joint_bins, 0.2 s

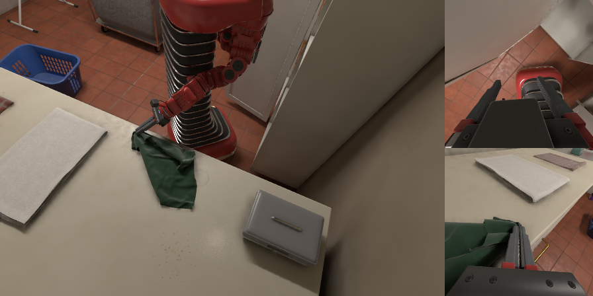R joints 129 11 30 28 19 -35 -131, -463 -406 923, -83 1 -56, 1 100 0, 2. L joints -6 4 -34 36 -88 -38 -50, 406 169 697, 0 0 -100, 0 -100 0, 80. Torso joints 567. Camera -451 -1032 1750, 29 45 -84, 92 -38 12

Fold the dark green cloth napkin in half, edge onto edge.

128 128 128 128 128 128 128 83 128 128 128 128 128 128 128 255 128
